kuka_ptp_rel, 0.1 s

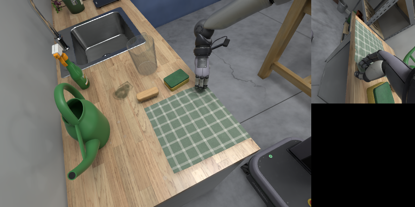R joints 142 43 -30 72 30 -67 -119, 436 -453 17, 0 0 -100, 58 82 1, 20, tips 13 23 104, 17 56 105, 3 56 105, -11 56 102. Torso joints 741. Camera 709 -98 543, -9 -57 -82, -90 40 -18

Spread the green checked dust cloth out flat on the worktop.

PTP_REL {A1 0.02, A2 0.09, A3 -0.02, A4 0.05, A5 -0.05, A6 0.06, A7 -0.08}
GRIP(20.4)
